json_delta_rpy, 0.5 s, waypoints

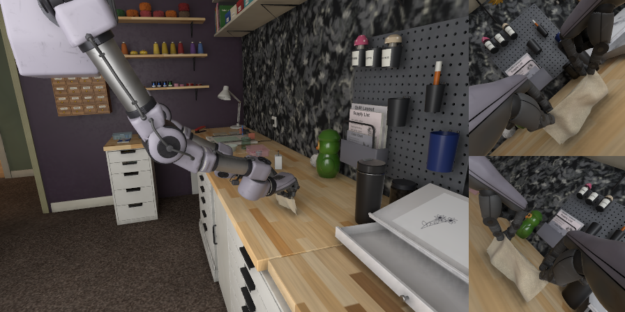R 637 -53 86, 60 13 -79, 74 28 61, 0, tips 14 40 125, 21 52 126, 5 51 125, -12 41 59, -27 39 53. L 648 69 74, 60 -14 -78, -72 31 -61, 0, tips 15 -39 125, 21 -53 126, 5 -50 125, -12 -41 59, -27 -39 53. Base. Camera 76 -855 495, 38 89 -26, 91 -40 -4

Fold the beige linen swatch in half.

{"right": {"position": {"x": -52.1, "y": -2.0, "z": -20.5}, "rotation": {"roll": 0.2, "pitch": -0.7, "yaw": 0.3}, "thumb": {"thumb_x": 1.0, "thumb_y": 9.1, "thumb_z": -2.8}, "index": {"index_x": -0.9, "index_y": -5.7, "index_z": -1.8}, "middle": {"middle_x": 0.0, "middle_y": -2.1, "middle_z": -0.8}, "ring": {"ring_x": 0.2, "ring_y": -0.2, "ring_z": 0.0}, "little": {"little_x": 0.4, "little_y": -1.2, "little_z": 1.1}}, "left": {"position": {"x": -49.8, "y": 1.8, "z": -20.0}, "rotation": {"roll": -0.4, "pitch": -0.8, "yaw": -0.2}, "thumb": {"thumb_x": 0.5, "thumb_y": -8.1, "thumb_z": -3.0}, "index": {"index_x": -0.1, "index_y": 6.0, "index_z": -1.5}, "middle": {"middle_x": 0.0, "middle_y": 2.4, "middle_z": -1.5}, "ring": {"ring_x": 0.0, "ring_y": 0.0, "ring_z": -0.1}, "little": {"little_x": 0.0, "little_y": 0.0, "little_z": -0.1}}, "base": {"forward": 0.0, "left": 0.3, "turn_left": 0.0}}
